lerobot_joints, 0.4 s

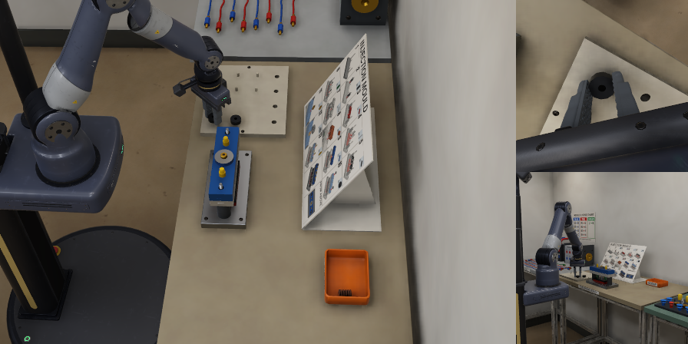R joints -30 39 100 0 41 -16, 408 204 37, 0 0 -100, -73 68 0, 27. Torso joints 538. Base. Camera 698 -1220 1523, -8 64 -77, 100 8 -4
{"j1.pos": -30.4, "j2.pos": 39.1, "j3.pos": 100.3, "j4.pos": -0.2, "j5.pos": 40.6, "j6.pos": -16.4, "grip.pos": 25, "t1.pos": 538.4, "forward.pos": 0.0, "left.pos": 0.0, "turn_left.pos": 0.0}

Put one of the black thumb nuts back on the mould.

{"j1.pos": -29.7, "j2.pos": 29.2, "j3.pos": 97.7, "j4.pos": -0.2, "j5.pos": 53.0, "j6.pos": -45.0, "grip.pos": 16, "t1.pos": 538.5, "forward.pos": 0.0, "left.pos": 0.0, "turn_left.pos": 0.0}
